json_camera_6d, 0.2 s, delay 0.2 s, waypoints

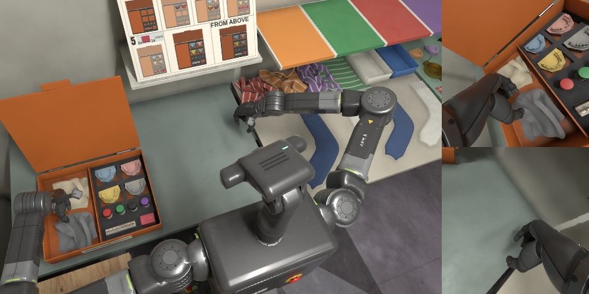R 88 -81 1226, -3 59 81, -71 -58 39, 25, tips 14 19 124, 15 74 125, 6 44 74, -10 40 66, -21 39 59. L -504 218 1022, 2 72 69, 34 65 -68, 36, tips 15 -22 124, 21 -72 125, 4 -72 125, -13 -73 122, -27 -75 110. Base. Camera 1901, 7 -51 -86
{"right": {"position": [0.088, -0.081, 1.226], "rotation": [-0.701, 0.561, -0.440, -0.713, -0.580, 0.394], "gripper": 0.025, "thumb": [0.014, 0.019, 0.124], "index": [0.015, 0.074, 0.125], "middle": [0.006, 0.044, 0.074], "ring": [-0.010, 0.040, 0.066], "little": [-0.021, 0.039, 0.059]}, "left": {"position": [-0.504, 0.218, 1.022], "rotation": [0.939, -0.254, 0.230, 0.342, 0.647, -0.681], "gripper": 0.036, "thumb": [0.015, -0.022, 0.124], "index": [0.021, -0.072, 0.125], "middle": [0.004, -0.072, 0.125], "ring": [-0.013, -0.073, 0.122], "little": [-0.027, -0.075, 0.110]}, "base": [0.000, 0.000, 0.000]}

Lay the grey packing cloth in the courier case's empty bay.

{"right": {"position": [0.088, -0.081, 1.226], "rotation": [-0.705, 0.558, -0.439, -0.709, -0.583, 0.397], "gripper": 0.025, "thumb": [0.014, 0.019, 0.124], "index": [0.015, 0.075, 0.125], "middle": [0.006, 0.044, 0.075], "ring": [-0.010, 0.040, 0.066], "little": [-0.021, 0.040, 0.059]}, "left": {"position": [-0.502, 0.208, 0.990], "rotation": [0.939, -0.257, 0.226, 0.343, 0.713, -0.611], "gripper": 0.035, "thumb": [0.015, -0.021, 0.124], "index": [0.021, -0.072, 0.125], "middle": [0.004, -0.072, 0.125], "ring": [-0.013, -0.073, 0.122], "little": [-0.027, -0.075, 0.110]}, "base": [-0.001, 0.000, 0.000]}
